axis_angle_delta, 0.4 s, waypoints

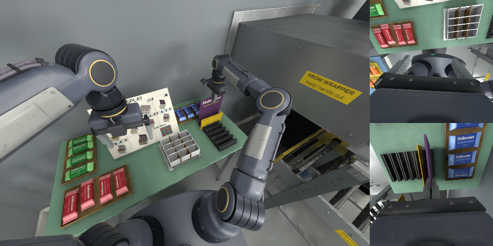R 579 -354 1061, 0 0 -100, 98 19 0, 2. L 300 81 1211, 0 0 -100, 0 -100 0, 110. Base. Camera 48 -22 1534, 63 -18 -75, -27 -96 0

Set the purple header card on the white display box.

right position: -0.9 2.2 5.9; rotation: 0.63 -0.77 0.06 0.4; gripper: 0.0
left position: 0.0 0.0 0.0; rotation: -0.63 -0.78 -0.05 0.1
base: 0.0 0.0 0.0
